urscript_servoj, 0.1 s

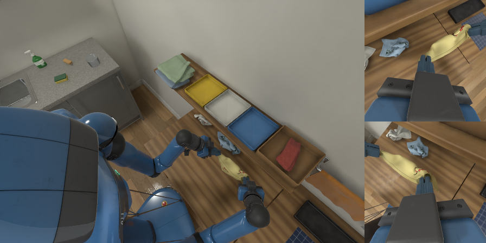R joints -1 19 123 37 -109 -33, 545 -82 278, 38 58 -72, 84 -55 0, 2. L joints -10 8 141 12 -106 -9, 497 94 281, 62 -32 -72, -45 -89 0, 2. Torso joints 659. Base. Camera 260 -185 1138, 15 52 -84, 91 -41 -9
servoj([-0.0131, 0.3392, 2.1389, 0.6526, -1.9090, -0.5762]) # right
rq_move(249) # right
servoj([-0.1809, 0.1434, 2.4574, 0.2103, -1.8512, -0.1515]) # left
rq_move(249) # left
set_torso([0.659])
set_base([0.000, 0.000, 0.0000])

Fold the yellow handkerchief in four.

servoj([-0.0156, 0.3396, 2.1371, 0.6510, -1.9071, -0.5759]) # right
rq_move(244) # right
rq_move(254) # left
set_base([0.000, 0.000, -0.0002])
